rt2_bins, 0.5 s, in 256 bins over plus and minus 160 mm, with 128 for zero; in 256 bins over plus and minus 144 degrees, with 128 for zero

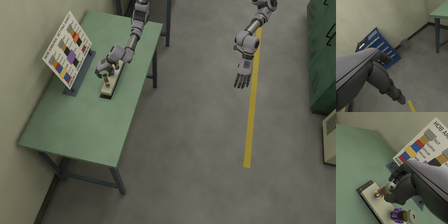R 500 -392 166, -1 0 -100, 37 -93 -1, 38, tips 15 20 125, 23 73 125, 5 73 126, -11 40 65, -27 38 59. L 408 432 305, 0 0 -100, -100 0 0, 96, tips 15 12 123, 26 -105 124, 5 -106 125, -16 -106 122, -40 -102 103. Base. Camera 1511 223 1677, -49 -9 -87, -23 97 3

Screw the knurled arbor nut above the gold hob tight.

0 128 129 128 128 128 184 155 128 128 128 128 128 128 128 128 128 128 128 128 128 128 128 128 128 128 128 128 128 0 128 128 128 128 128 128 128 128 128 128 128 128 128 128 128 128 128 128
